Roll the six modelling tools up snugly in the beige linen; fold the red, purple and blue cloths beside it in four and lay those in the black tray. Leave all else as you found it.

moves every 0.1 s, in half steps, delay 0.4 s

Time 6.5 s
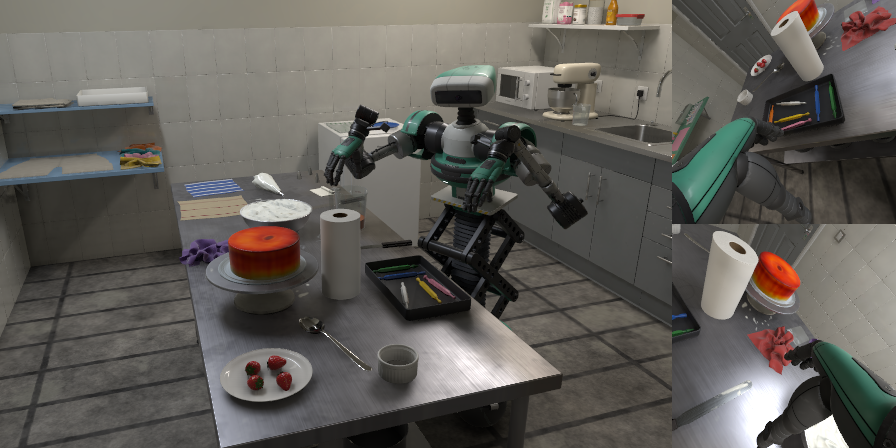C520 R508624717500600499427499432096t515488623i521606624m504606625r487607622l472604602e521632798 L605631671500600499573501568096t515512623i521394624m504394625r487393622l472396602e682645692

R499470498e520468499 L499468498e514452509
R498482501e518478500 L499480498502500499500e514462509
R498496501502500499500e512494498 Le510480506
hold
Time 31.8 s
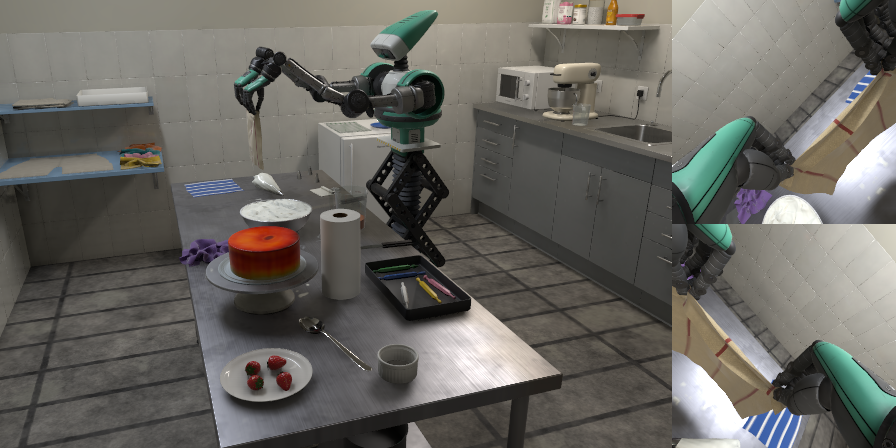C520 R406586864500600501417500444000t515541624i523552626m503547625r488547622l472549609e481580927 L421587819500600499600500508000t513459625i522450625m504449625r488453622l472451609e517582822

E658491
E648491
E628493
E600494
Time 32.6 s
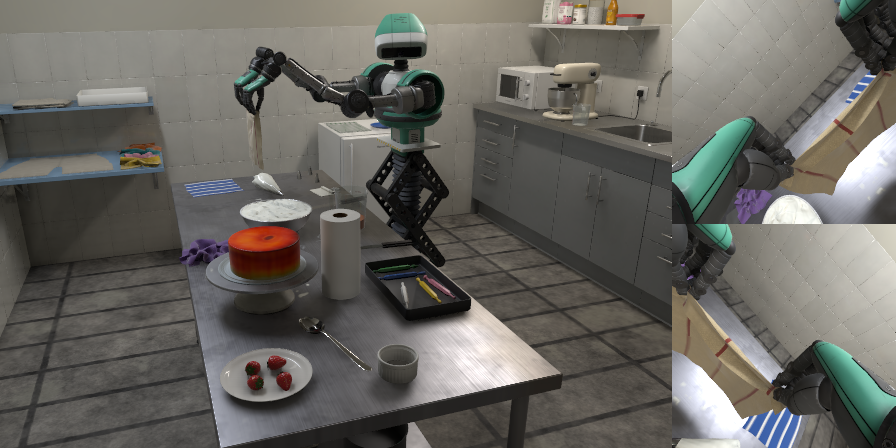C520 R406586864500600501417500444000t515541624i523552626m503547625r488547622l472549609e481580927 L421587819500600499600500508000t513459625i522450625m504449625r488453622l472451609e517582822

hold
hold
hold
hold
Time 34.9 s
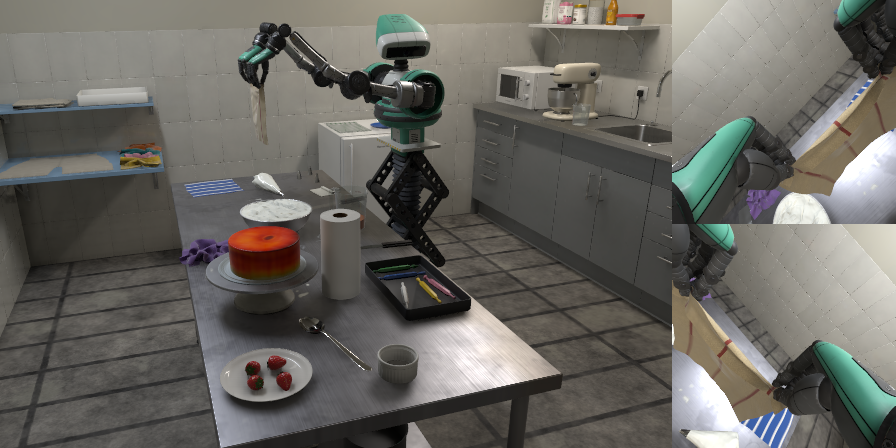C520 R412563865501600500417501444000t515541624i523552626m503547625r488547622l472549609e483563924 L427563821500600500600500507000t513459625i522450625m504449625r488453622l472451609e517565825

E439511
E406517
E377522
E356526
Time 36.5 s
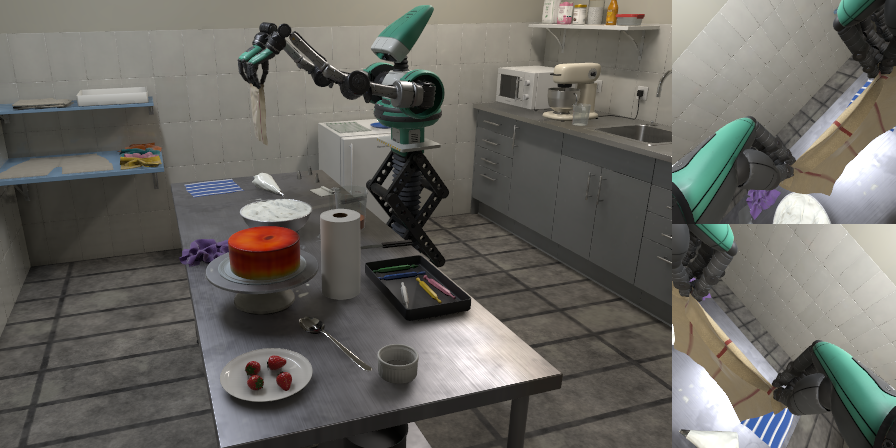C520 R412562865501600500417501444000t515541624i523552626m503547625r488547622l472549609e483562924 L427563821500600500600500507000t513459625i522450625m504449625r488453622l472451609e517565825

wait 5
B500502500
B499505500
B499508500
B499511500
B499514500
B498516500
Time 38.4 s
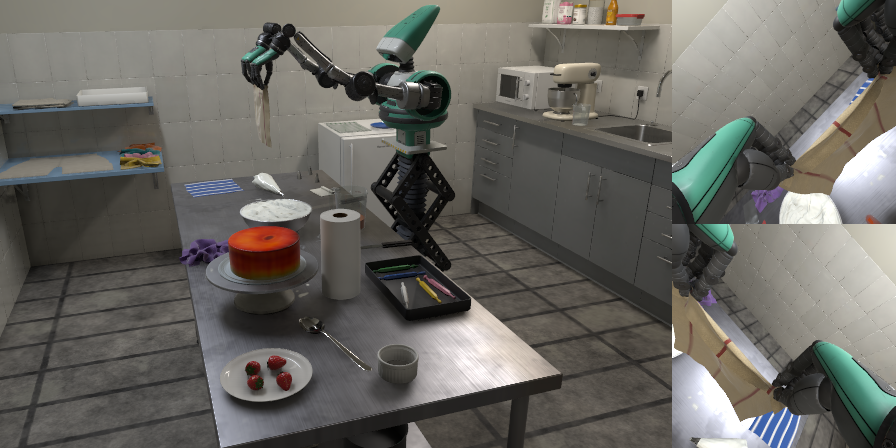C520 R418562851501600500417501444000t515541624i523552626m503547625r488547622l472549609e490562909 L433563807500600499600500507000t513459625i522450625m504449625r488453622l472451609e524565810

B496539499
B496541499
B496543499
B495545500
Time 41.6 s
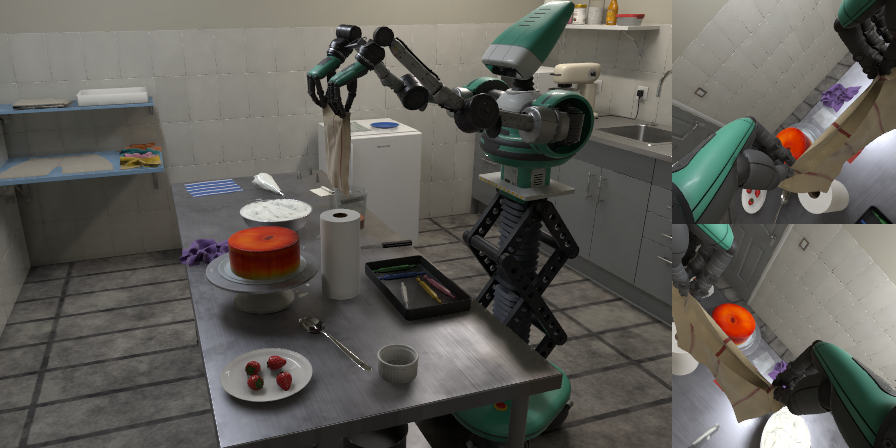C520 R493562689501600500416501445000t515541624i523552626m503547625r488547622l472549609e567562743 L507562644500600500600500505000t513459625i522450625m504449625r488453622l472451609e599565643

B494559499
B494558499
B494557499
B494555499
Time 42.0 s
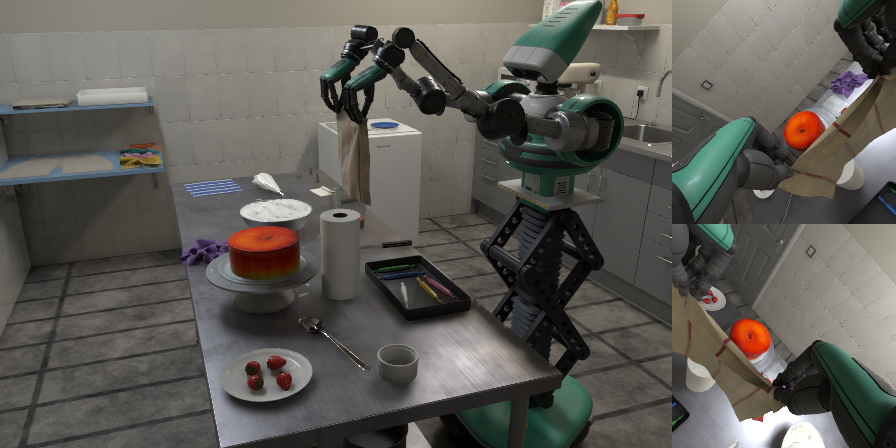C520 R503562665501600500416501446000t515541624i523552626m503547625r488547622l472549609e577562719 L517563620500600500600500505000t513459625i522450625m504449625r488453622l472451609e609565619

B495553500
B495552500
B495551499
B495549499
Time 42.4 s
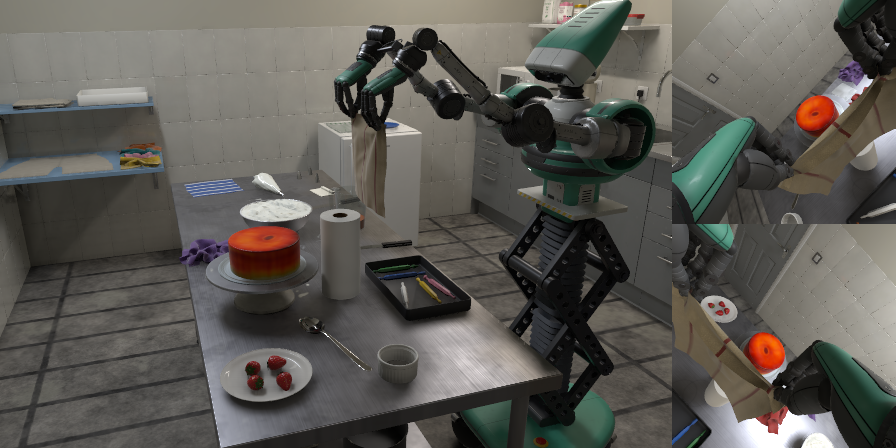C520 R513562644501600500416501446000t515541624i523552626m503547625r488547622l472549609e587562698 L527563599500600500600500505000t513459625i522450625m504449625r488453622l472451609e618565598

B496546499
B496544499
B496542499
B496540500
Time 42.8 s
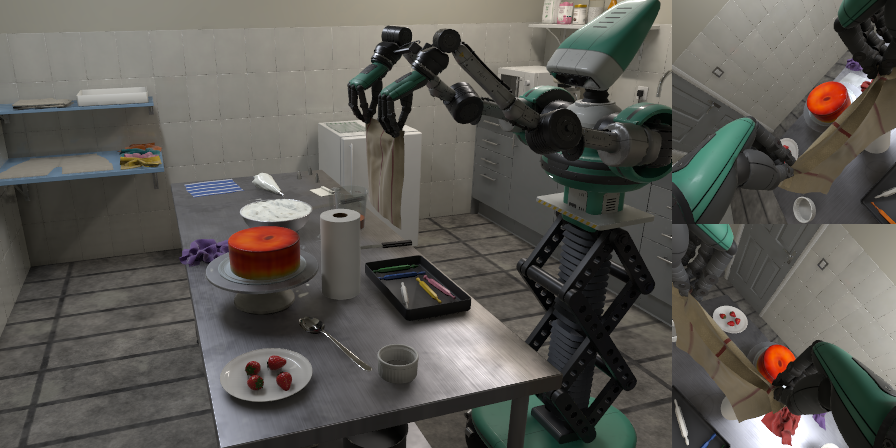C520 R521562624501600500416501446000t515541624i523552626m503547625r488547622l472549609e596562678 L535563579500600500600500504000t513459625i522450625m504449625r488453622l472451609e627565578

B496538500
B496536499
B496534499
B497531500
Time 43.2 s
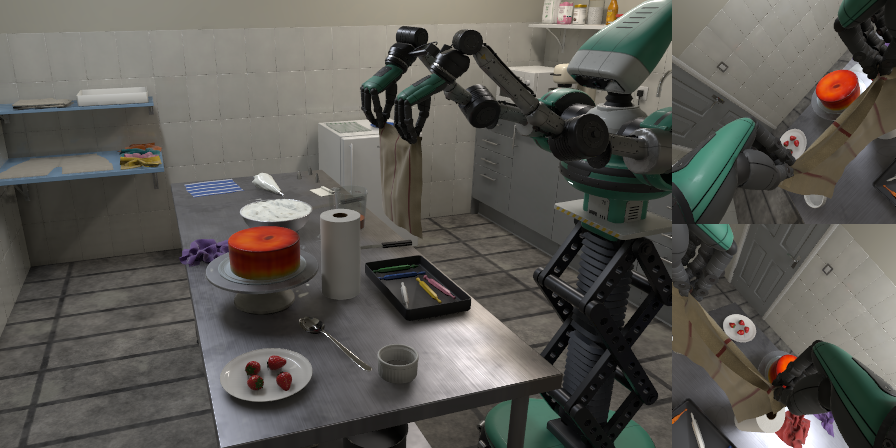C520 R529562605501600500416501446000t515541624i523552626m503547625r488547622l472549609e603562662 L543563560500600500600500504000t513459625i522450625m504449625r488453622l472451609e633565562

B497528500
B498526500
B498524499
B498521499
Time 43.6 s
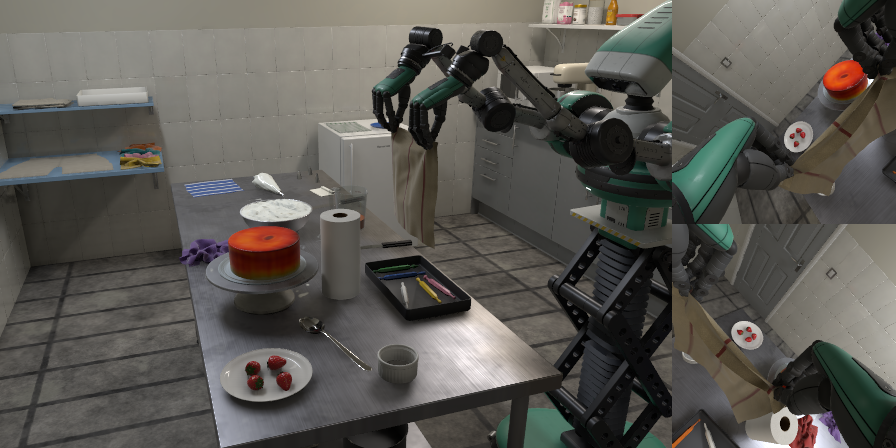C520 R535562594501600500416501446000t515541624i523552626m503547625r488547622l472549609e608562649 L548562549500600500600500504000t513459625i522450625m504449625r488453622l472451609e639565548

B498518500
B498515500
B498512500
B499510500
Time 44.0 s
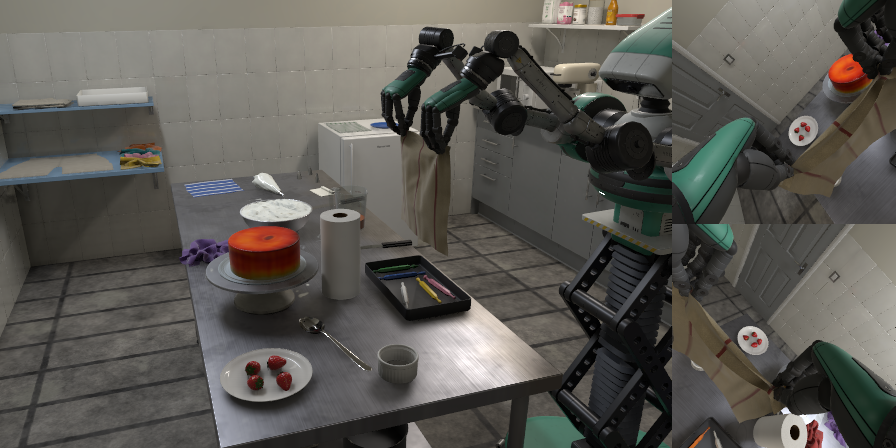C520 R538562584501600500416501446000t515541624i523552626m503547625r488547622l472549609e612562640 L552563539500600500600500504000t513459625i522450625m504449625r488453622l472451609e643565539

B500507500
B500504500
hold
hold
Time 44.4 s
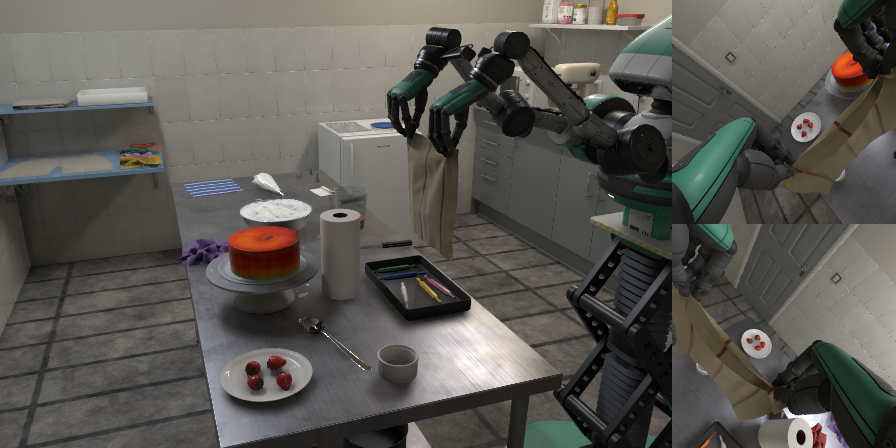C520 R541562579501600500416501446000t515541624i523552626m503547625r488547622l472549609e615562634 L555562534500600500600500504000t513459625i522450625m504449625r488453622l472451609e645565534

hold
hold
hold
hold
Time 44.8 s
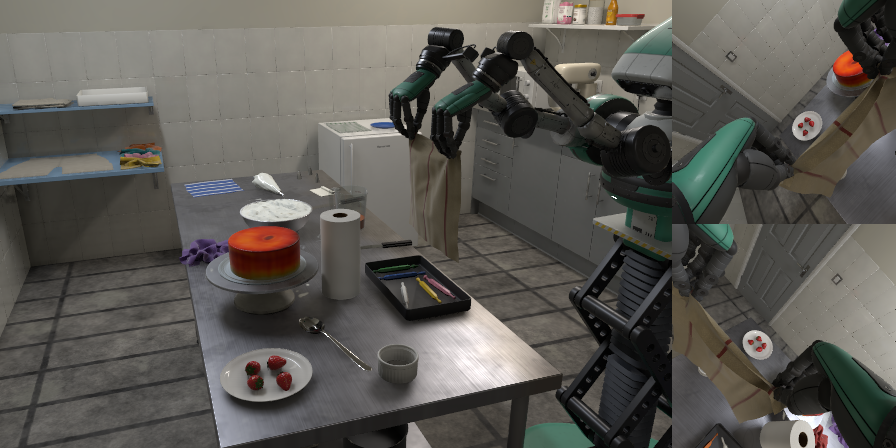C520 R541562577501600500416501446000t515541624i523552626m503547625r488547622l472549609e615562633 L555563532500600500600500504000t513459625i522450625m504449625r488453622l472451609e645565533

hold
hold
hold
hold
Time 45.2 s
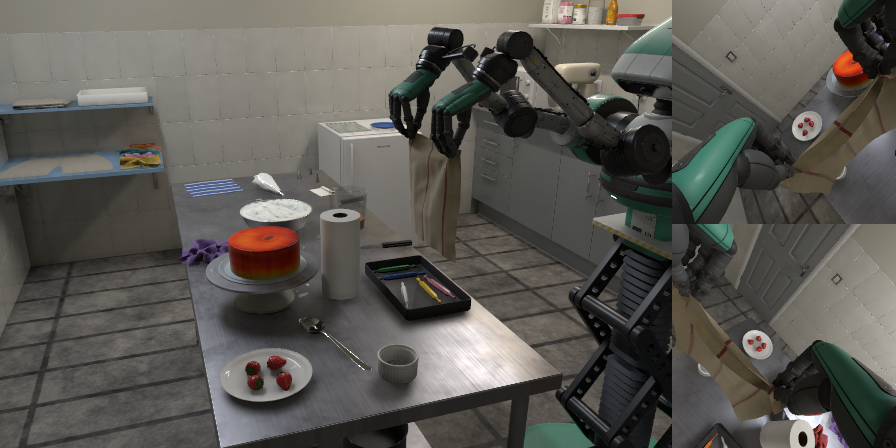C520 R541562577501600500416501446000t515541624i523552626m503547625r488547622l472549609e615562634 L555562532500600500600500504000t513459625i522450625m504449625r488453622l472451609e645565533

hold
hold
hold
hold
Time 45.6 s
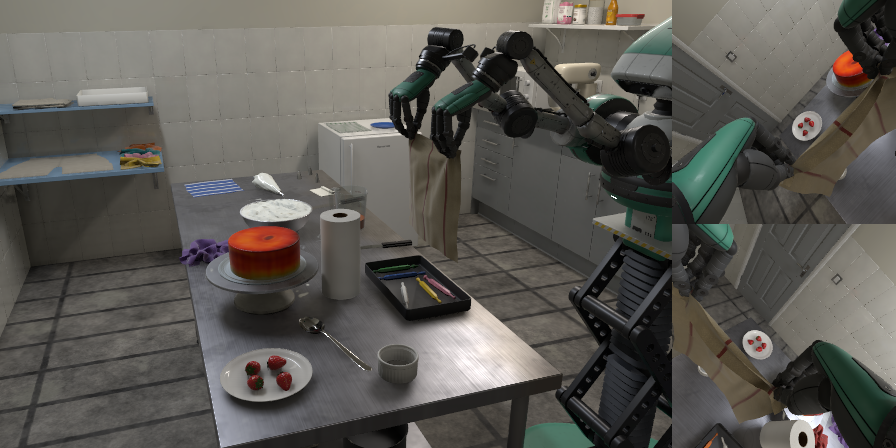C520 R541562577501600500416501446000t515541624i523552626m503547625r488547622l472549609e615562634 L555562532500600500600500504000t513459625i522450625m504449625r488453622l472451609e645565533

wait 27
R501510498 L501508498
R500522494 L500522494
R497540489 L497542489
R495556482 L497558484
R491572481 L496574480
R491582481 L495584475
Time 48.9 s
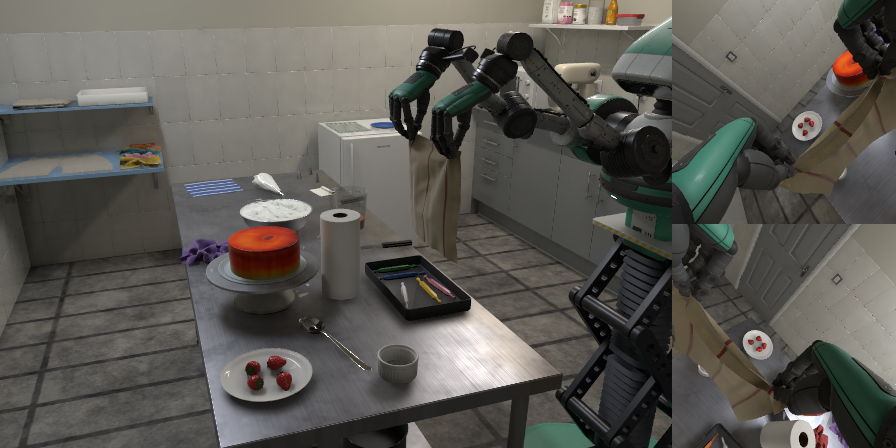C520 R542564577501600500416501446000t515541624i523552626m503547625r488547622l472549609e614564634 L555564532500600500600500504000t513459625i522450625m504449625r488453622l472451609e645567532

R492586479 L495586475
R493586477 L494586477500498500500
R493588475499498502500 L494586479
R493592475 L494588477
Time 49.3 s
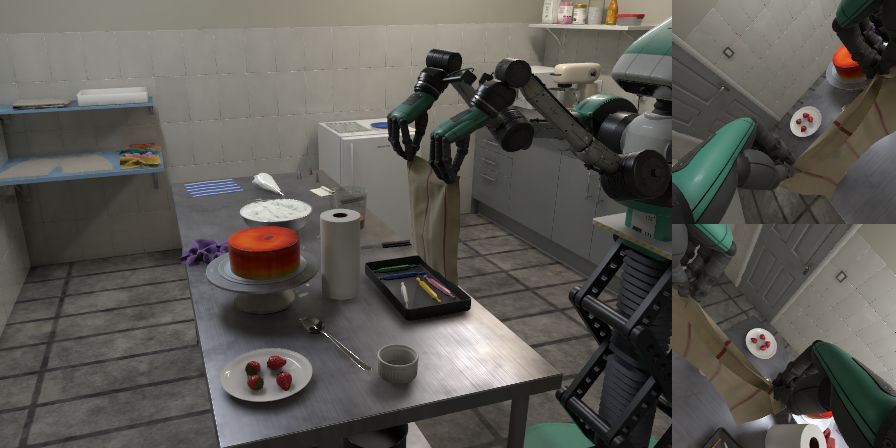C520 R540579573501600500416501446000t515541624i523552626m503547625r488547622l472549609e613575634 L554579528500600500600500504000t513459625i522450625m504449625r488453622l472451609e646580529

R493590475 L494588479
R494586477e506536502 L495588482
R497582482e501532509 L498582485
R499576491e503532511 L499576489
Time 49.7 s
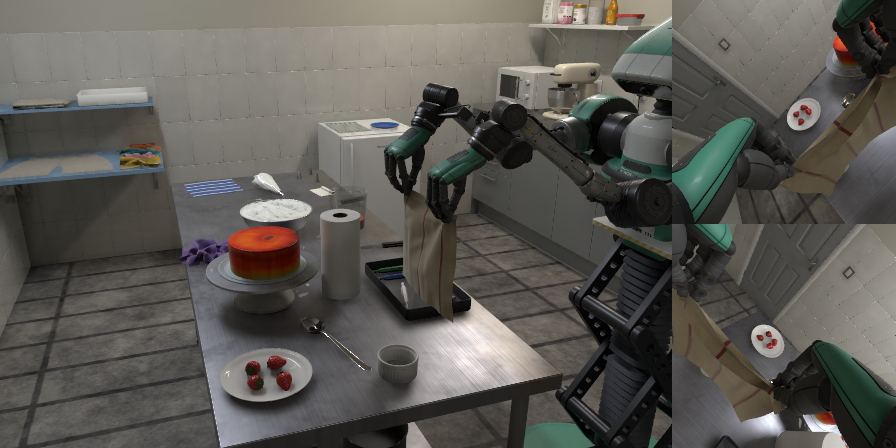C520 R538597568500600500416500446000t515541624i523551626m503547625r488547622l472549609e614586633 L552597523500600500600500505000t513459625i522450625m504449625r488453622l472451609e648592526

R501568496 L502568494e519532485
R505560497 L507560498e523528480
R512556502 L515556500500498500500e524534484
R520550504 L519552506
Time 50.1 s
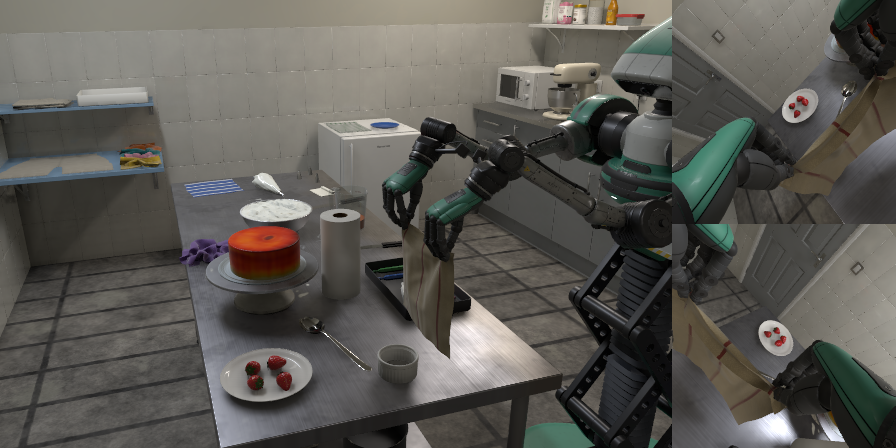C520 R537615564500600500416500446000t515541624i523551626m503547625r488547622l472549609e615593634 L552615520500600500600500505000t513459625i522450625m504449625r488453622l472451609e652602525

R526548510 L524550510500500500500
R532546512 L529546513
R536544513 L533544515
R536544513 L535542515
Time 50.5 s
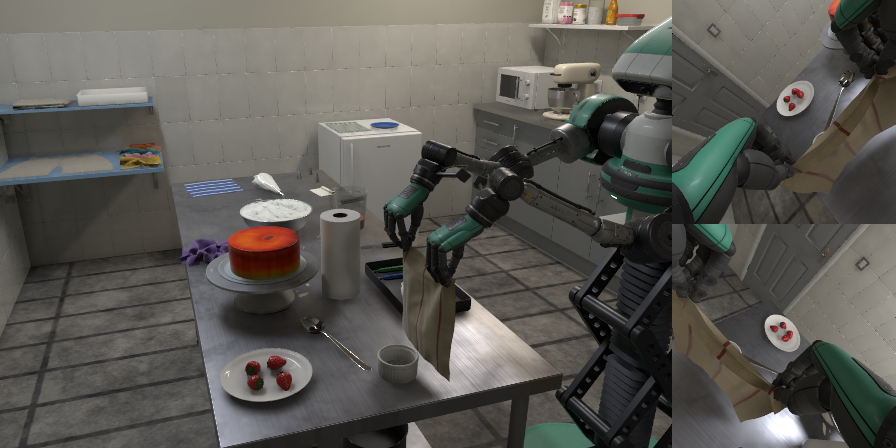C520 R540627564500600500416500446000t515541624i522551626m503547625r488547622l472549609e616601636 L554627520500600500600500506000t513459625i522450625m504449625r488453622l472451609e657609522

R538544514 L536542511
R538544512 L538542512
R536542513 L540542514
R536542513e512530535 L540540514
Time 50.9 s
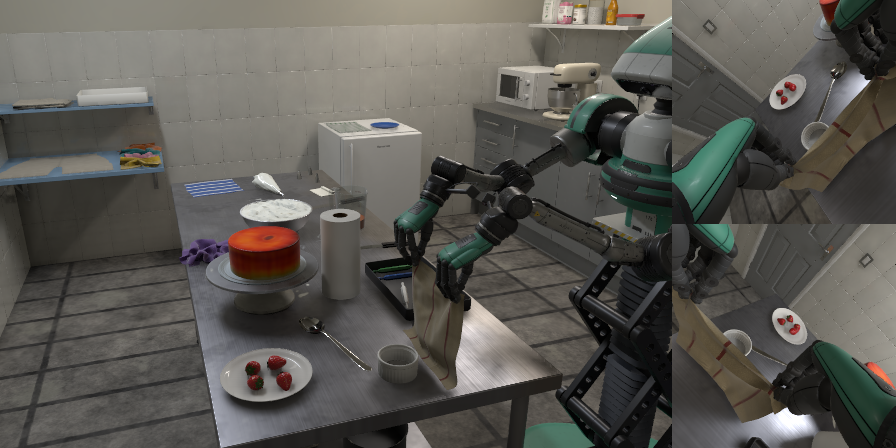C520 R546637567500600500416500446000t515541624i522551626m503547625r488547622l472549609e619612642 L560637523500600500600500505000t513459625i522450625m504449625r488453622l472451609e664618520

R538542514 L540540512
R538542514 L540542512
R538542514 L538540512
R538542514 L538540514
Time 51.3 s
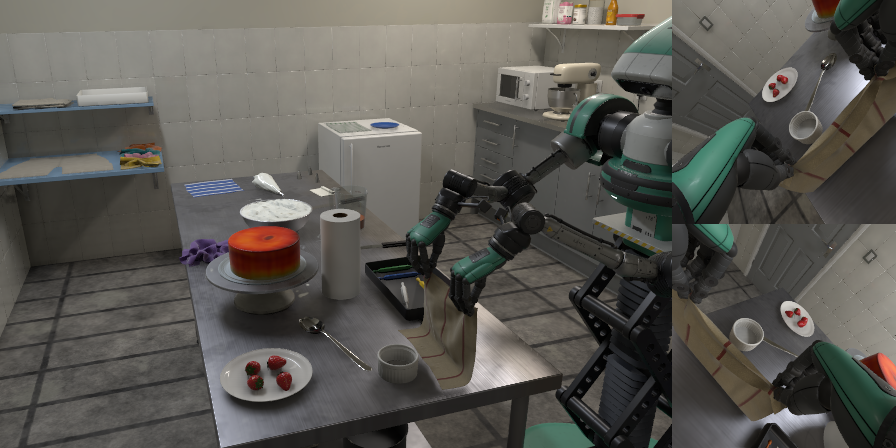C520 R555647570500600500416500446000t515541624i522551626m503547625r488547622l472549609e623620649 L570647526500600500600500505000t513459625i522450625m504449625r488453622l472451609e672626519

R538542514 L538542512
R538542514 L538546512
R540542514 L538546514
R538542512 L536544513
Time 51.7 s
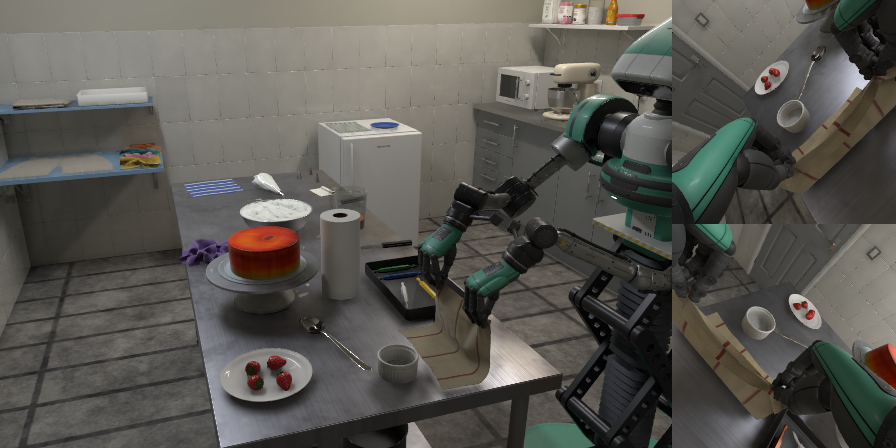C520 R562655572500600500416500446000t515541624i522551626m503547625r488547622l472549609e627627655 L577654528500600500600500505000t513459625i522450625m504449625r488453622l472451609e681632519

R538542512 L536540513
R536542511 L538538514
R538540514 L540540512
R538540514 L538542512
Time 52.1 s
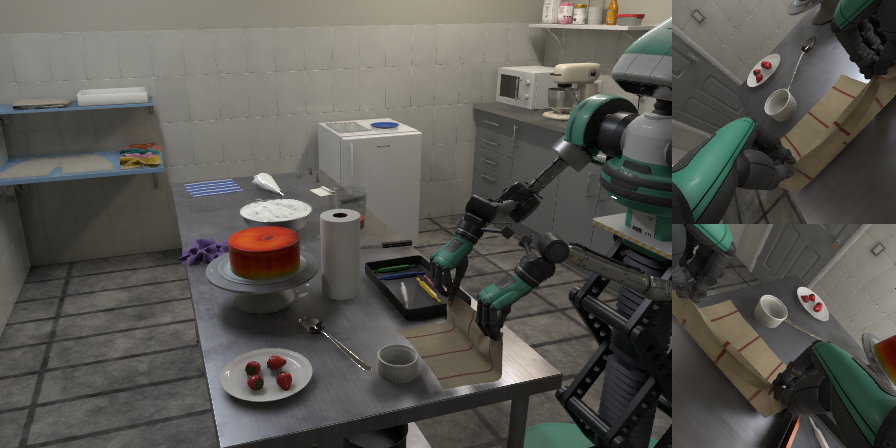C520 R570664575500600500416500446000t515541624i522551626m503547625r488547622l472549609e633632661 L585664531500600500600500505000t513459625i522450625m504449625r488453622l472451609e690637519

R538538512 L536542513
R536538511 L533540515
R534534511 L532534512
R532530512 L531530510
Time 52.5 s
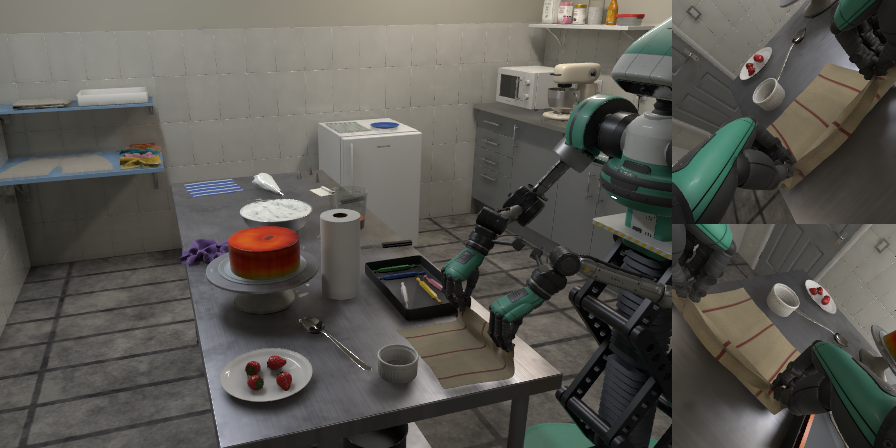C520 R579673578500600500416500446000t515541624i522551626m503547625r488547622l472549609e639637665 L593673534500600500600500505000t513459625i522450625m504449625r488453622l472451609e699640519

R526522510 L529522509
R520516508e508502515 L522516509
R513510504 L515512505
R508508502 L510508503
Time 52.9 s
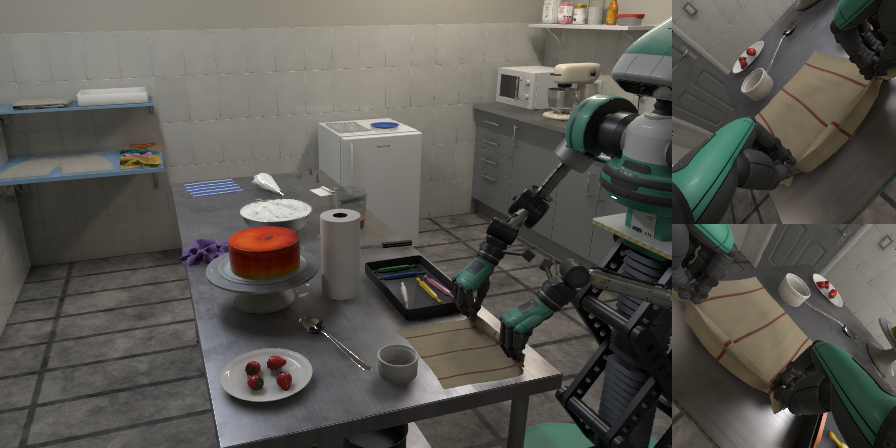C520 R585680580500600500416500446000t515541624i522551626m503547625r488547622l472549609e644640670 L599680536500600500600500505000t513459625i522450625m504449625r488453622l472451609e706642520

hold
hold
hold
Rt504530485i497481491m502493495r500502500l500502500 Lt506469485i497517492m501508496r500498500l500499500
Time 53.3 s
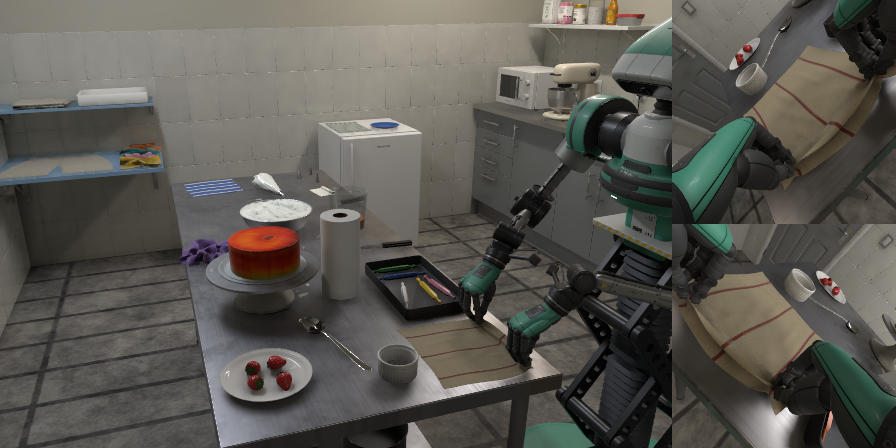C520 R588682581500600500416500446000t515541624i522551626m503547625r488547622l472549609e645640672 L603683537500600500600500505000t513459625i522450625m504449625r488453622l472451609e710643520

Rt502512494i498495497m501504499r499511501l499507501 Lt504487493i498503497m500497498r499490501l499493501
Rt501490499i499511500m501515500r499519500l499519501 Lt502509499i499487500m500490499r500485500l499481501
Rt501482500i500515500m500518500r500519500l500520500 Lt502517500i500481500m500486500r500484500l500479500
Rt501479501i500517500m502517500l501511499 Lt503520501i500481500m500485501r501490499l501486499
Rt500488501i500510499m501510500r501506499l501506499 Lt501512501i500490500r500491500
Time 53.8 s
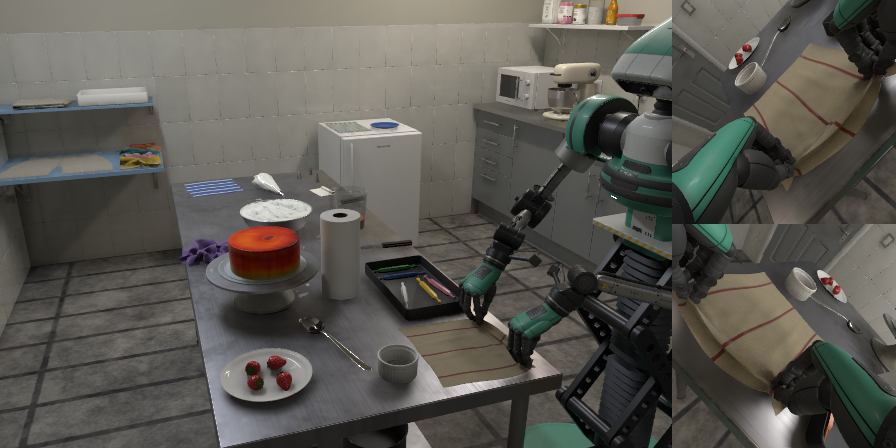C520 R588682581500600500416500446000t514542624i521553626m502549625r487550622l472551610e645640672 L603683537500600500600500505000t512459624i521450626m504448625r487450622l472449610e710643520

Rt500497500i500503499m501504500 Lt500504500m500496500r500495500l501498499
Rr500501500 Lt500499500i500501500
Rt500501500m500499500l500501500 Lt500499500
hold
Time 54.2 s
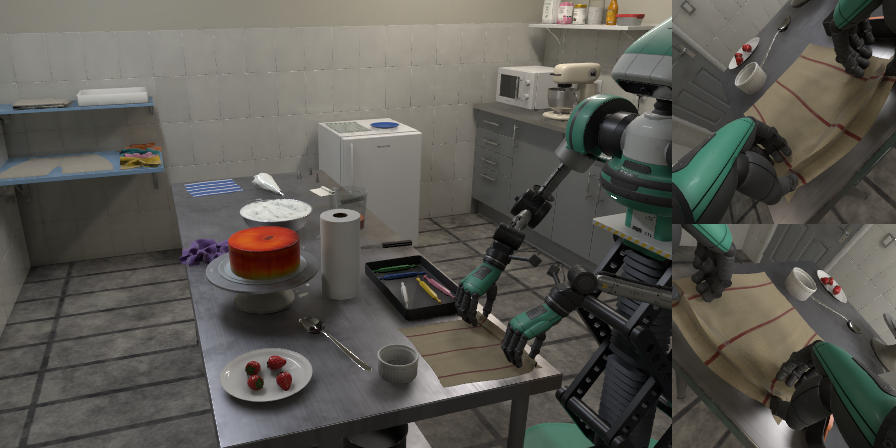C520 R588682581500600500416500446031t515524624i521570626m504569625r487569622l472569610e645640672 L603683537500600500600500505031t515476624i521430625m504431625r488433622l472429610e710643520

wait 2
R502492501 L500494500
R501484503 L500484500
R499472502 L500472500
R497462501 L501464498
R494456505500502500500 L501458496500504500500
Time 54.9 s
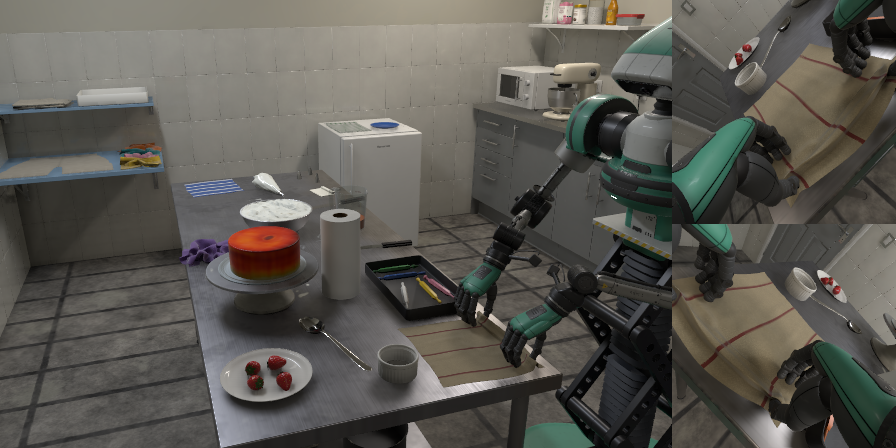C520 R588682581500600500416500446030t515524624i521569625m504569625r487570622l472571609e645640672 L603683537500600500600500505030t515476624i521431625m504431625r487430622l473428609e710643520

R489454509500506500500 L503458490500510500500
R480458517500510500500 L503462482500516500500
R474462521500512500500 L503468476500520500500
R468468528500516500500 L505474470500524500500
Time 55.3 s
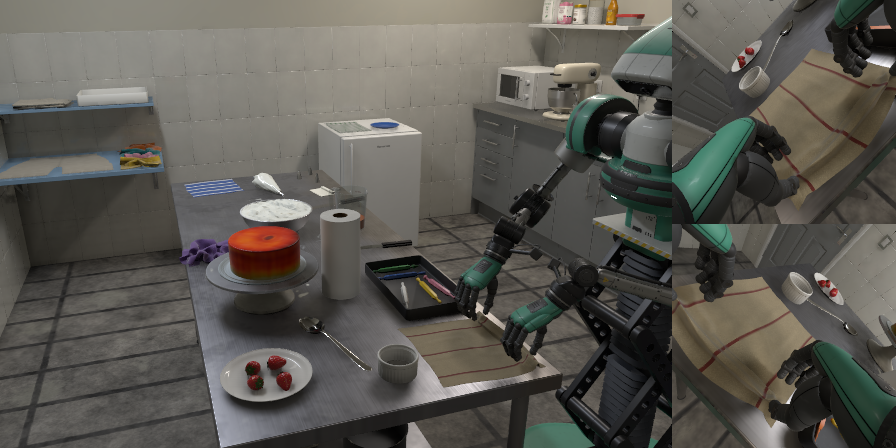C520 R588676582500600500416500446030t515524624i521569625m504569625r487570622l472571609e644639672 L603677537500600500600500505030t515476624i521431625m504431625r487430622l473428609e709642518

R463472530500518500500 L506478466500528500500
R458476535502518501500 L507482464500528500500
R455482538502520501500 L506484466500528500500
R448488547500522500500 L510488468500526500500
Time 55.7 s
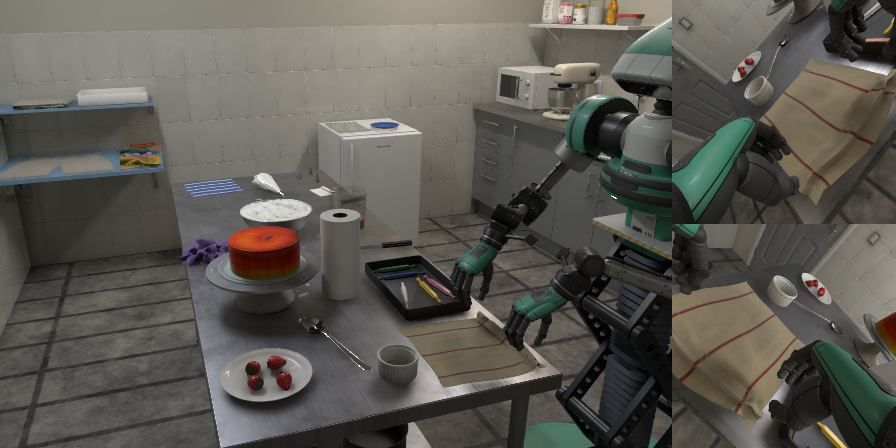C520 R584668585500600499412500452030t515524624i521569625m504569625r487570622l472571609e642638673 L604669533500600500600500493030t515476624i521431625m504431625r487430622l473428609e709638512

R441494555500524500500 L512488468500526500500
R435498561500526500500 L513492466501524498500
R432502563500528500500 L511492464501524498500
R432502565500528500500e484486510 L513492466500524500500
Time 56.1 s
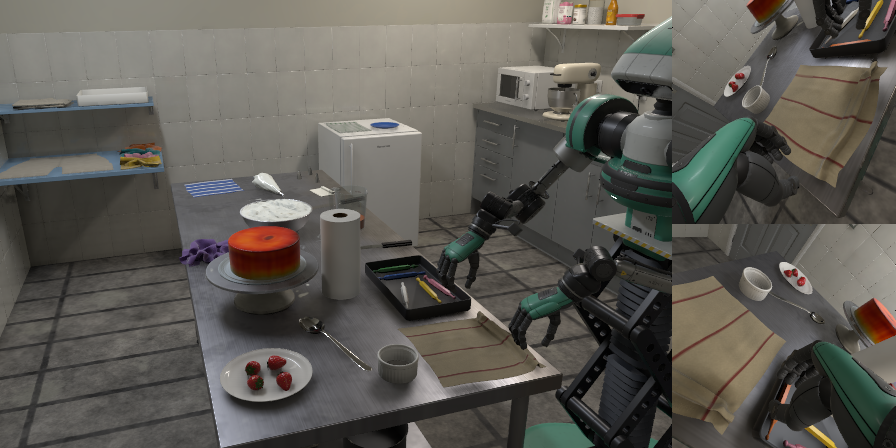C520 R575663593500600500406500465030t515524624i521569625m504569625r487570622l472571609e640636674 L605666526499600500596500473030t515476624i521431625m504431625r487430622l473428609e710633506

R434502563502526501500e484484510 L512494468500522500500
R440500559501524503500 L509496471500520500500
R452502548499520502500 L508494475500518500500
R465500533500514500500 L507496483500512500500
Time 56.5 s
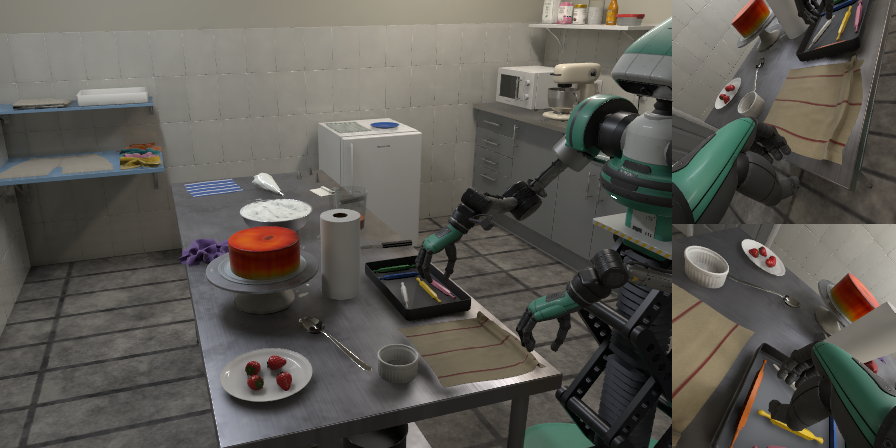C520 R561663606500600500401500484030t515524624i521569625m504569625r487570622l472571609e637634675 L608664519500600499590500456030t515476624i521431625m504431625r487430622l473428609e711628501

R477500520500510500500 L505498489500508500500
R489500509
hold
L502498501
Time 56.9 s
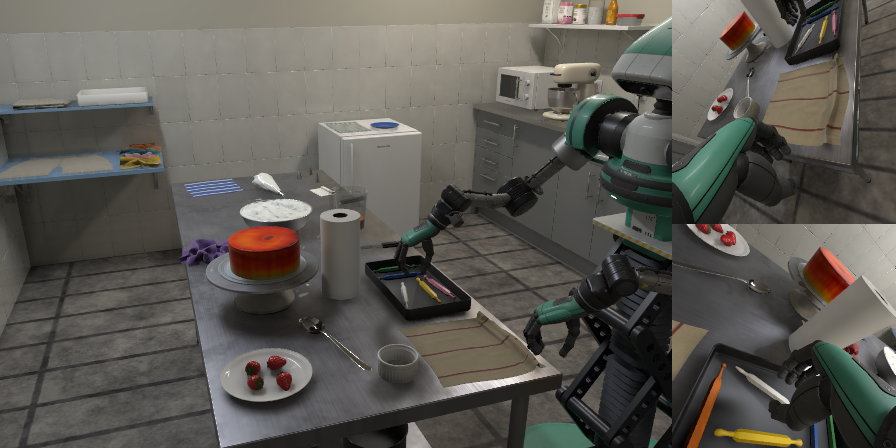C520 R549664617500600500400500500030t515524624i521569625m504569625r487570622l472571609e634631676 L610663513499600499583500444030t515476624i521431625m504431625r487430622l473428609e711626499

hold
hold
R498506499 L500500500
R497514497
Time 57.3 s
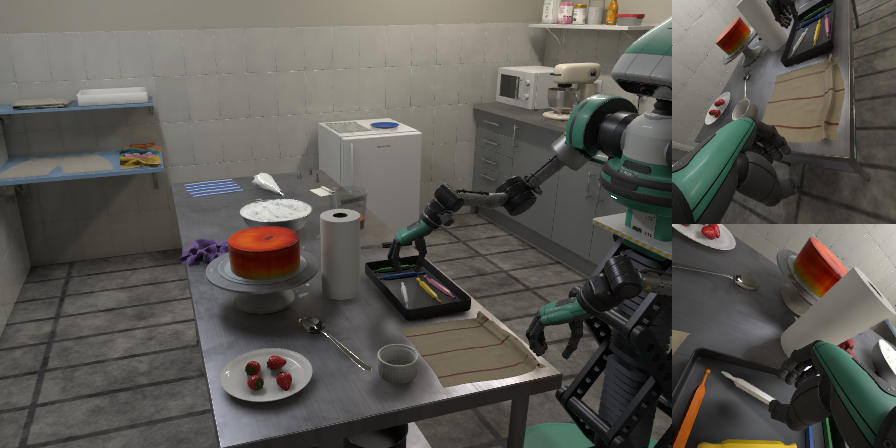C520 R547664619500600500400500503030t515524624i521569625m504569625r487570622l472571609e634631675 L610663512499600499581500442030t515476624i521431625m504431625r487430622l473428609e711626499

R495526494
R495536496
R497546497
R497548497502500501500
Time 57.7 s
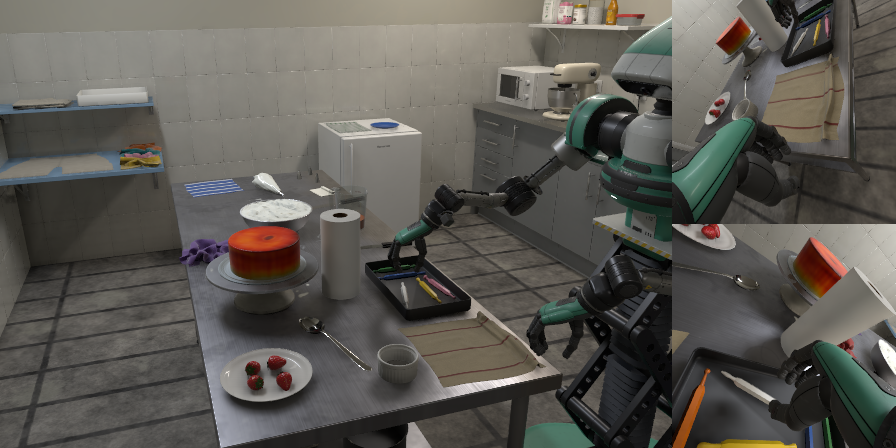C520 R547665619500600500400500503030t515524624i521569625m504569625r487570622l472571609e634631675 L610663512499600499581500442030t515476624i521431625m504431625r487430622l473428609e711626499

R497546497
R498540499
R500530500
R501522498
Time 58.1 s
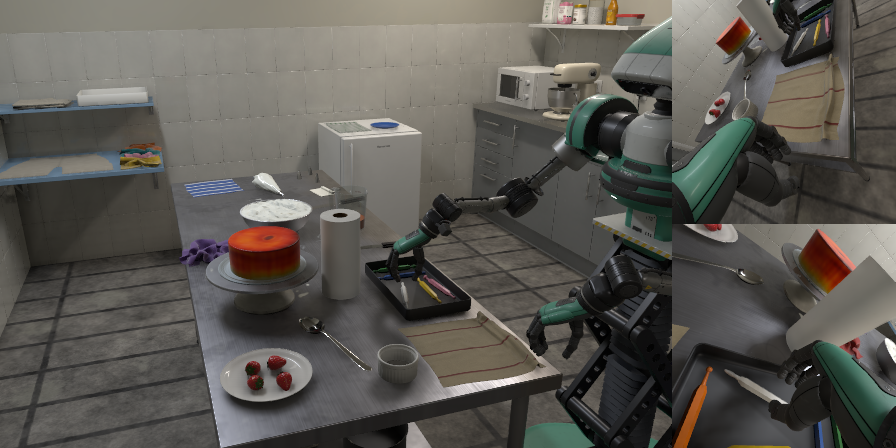C520 R546673618500600500400500503030t515524624i521569625m504569625r487570622l472571609e635633673 L610663512499600499581500442030t515476624i521431625m504431625r487430622l473428609e711626499

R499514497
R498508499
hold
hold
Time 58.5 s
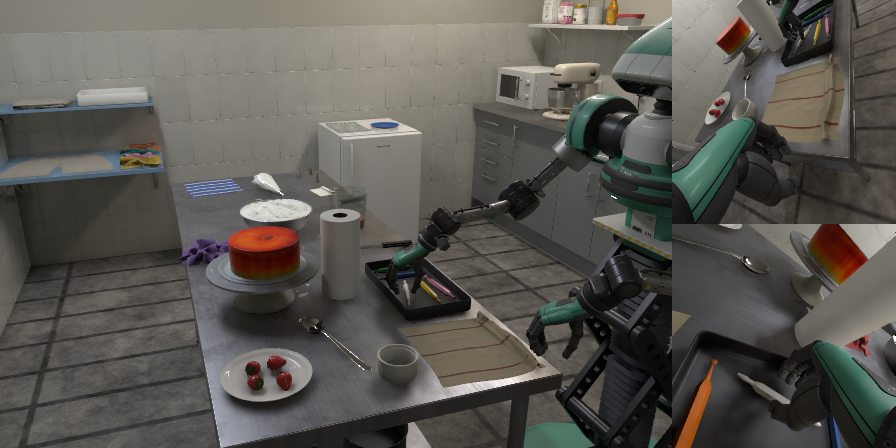C520 R546680618500600501400500503030t515524624i521569625m504569625r487570622l472571609e636634672 L610663512499600499581500442030t515476624i521431625m504431625r487430622l473428609e711626499

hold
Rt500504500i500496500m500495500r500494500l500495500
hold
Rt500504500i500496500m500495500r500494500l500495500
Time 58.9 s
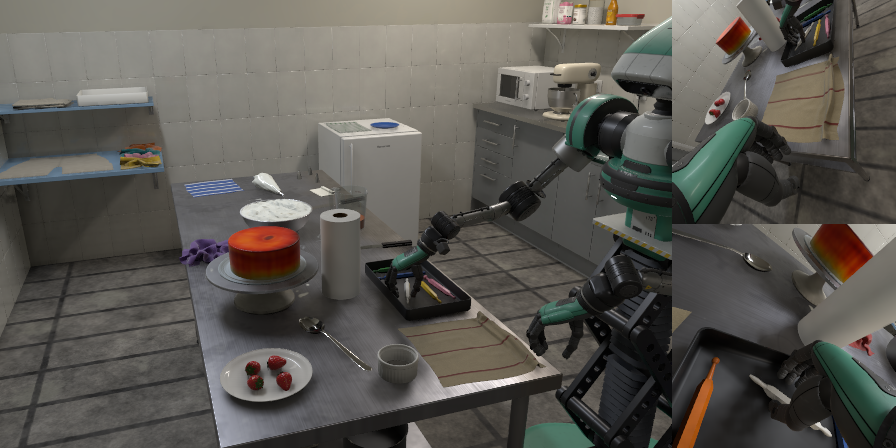C520 R545682617500600501400500503030t515524624i521569625m504569625r487570622l472571609e636634671 L610663512499600499581500442030t515476624i521431625m504431625r487430622l473428609e711626499

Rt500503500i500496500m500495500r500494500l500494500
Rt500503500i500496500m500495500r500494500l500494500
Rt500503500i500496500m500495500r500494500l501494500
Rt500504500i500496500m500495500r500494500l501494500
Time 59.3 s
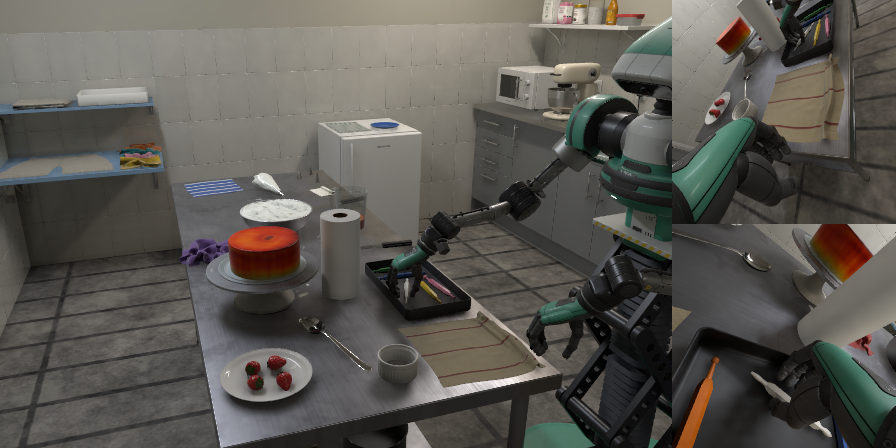C520 R545682617500600501400500503022t515528624i521566625m504564625r487564622l472567610e636634671 L610663512499600499581500442030t515476624i521431625m504431625r487430622l473428609e711626499

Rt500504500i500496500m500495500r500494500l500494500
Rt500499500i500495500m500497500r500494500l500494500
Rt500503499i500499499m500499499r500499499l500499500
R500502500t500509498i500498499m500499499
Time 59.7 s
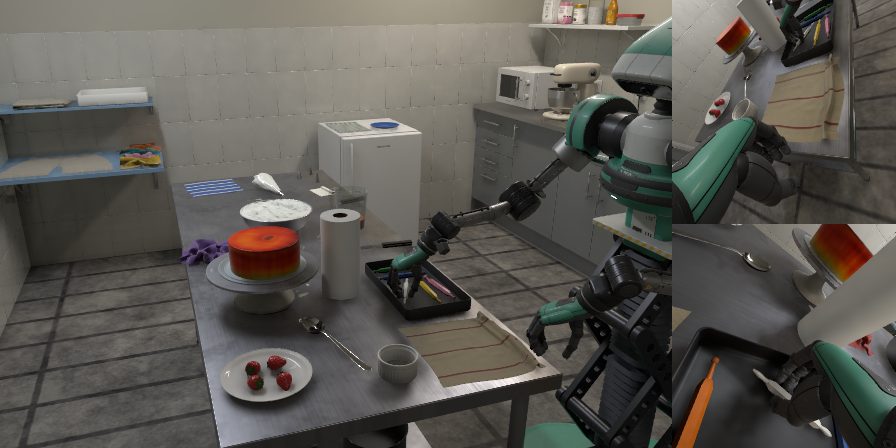C520 R545682617500600501400500503014t515531624i521561625m504558625r487557622l473559610e636634671 L610663512499600499581500442030t515476624i521431625m504431625r487430622l473428609e711626499

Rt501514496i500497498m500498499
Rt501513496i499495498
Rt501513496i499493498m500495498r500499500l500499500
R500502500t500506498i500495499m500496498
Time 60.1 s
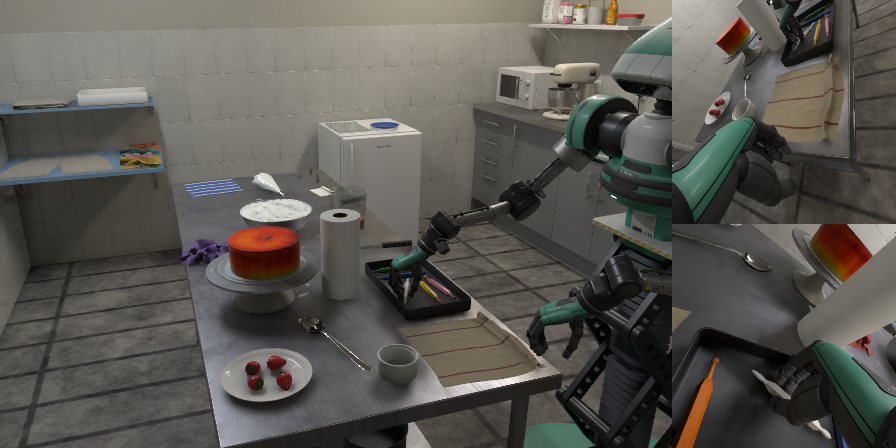C520 R545682617500600501400500503012t515531624i521559625m504557625r487553621l472555610e636634671 L610663512499600499581500442030t515476624i521431625m504431625r487430622l473428609e711626499

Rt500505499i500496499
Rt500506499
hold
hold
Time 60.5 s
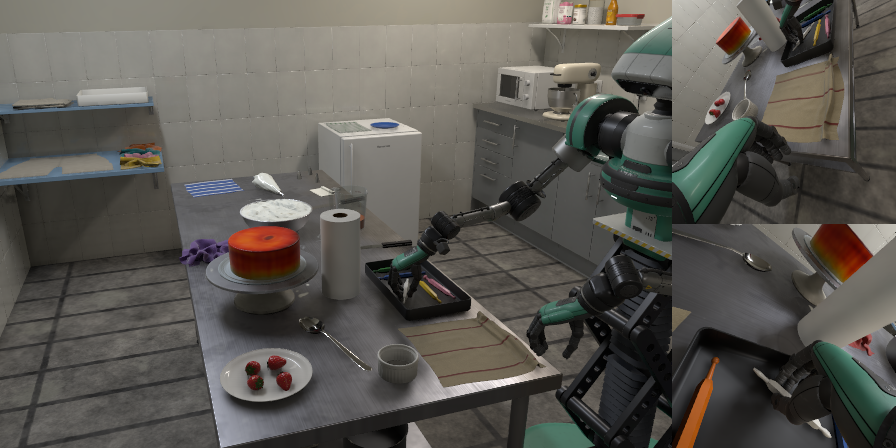C520 R545682617500600501400500503010t516533624i521559625m504557625r487553621l472555610e636634671 L610663512499600499581500442030t515476624i521431625m504431625r487430622l473428609e711626499

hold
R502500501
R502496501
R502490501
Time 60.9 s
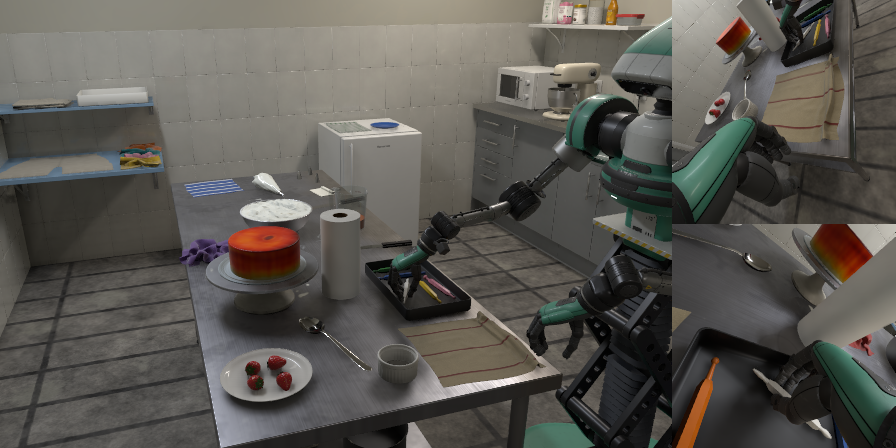C520 R545682617500600501400500503011t515533624i521559625m504557625r487553621l472555610e636634671 L610663512499600499581500442030t515476624i521431625m504431625r487430622l473428609e711626499

R500482500
R500472494
R502464488
R508464475500498500500
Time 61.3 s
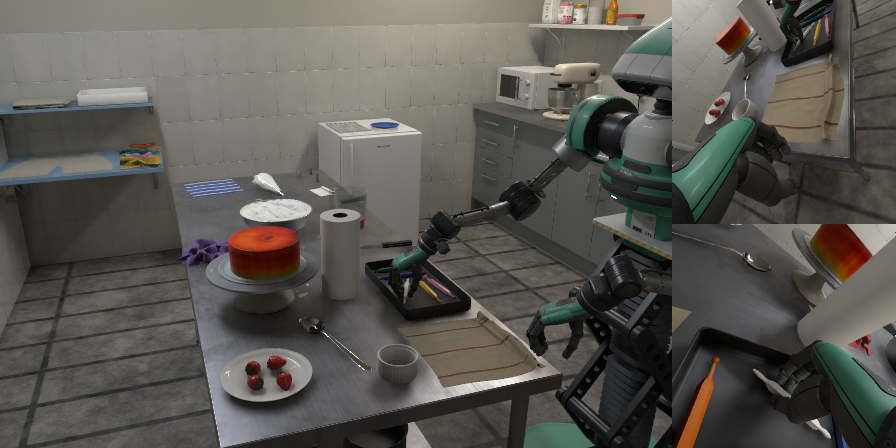C520 R546681617500600501400500503010t515533624i521559625m504557625r487553621l472555610e636634672 L610663512499600499581500442030t515476624i521431625m504431625r487430622l473428609e711626499

R514468460500494500500
R525476441500492500500
R531484426500490500500
R535492415499486497500
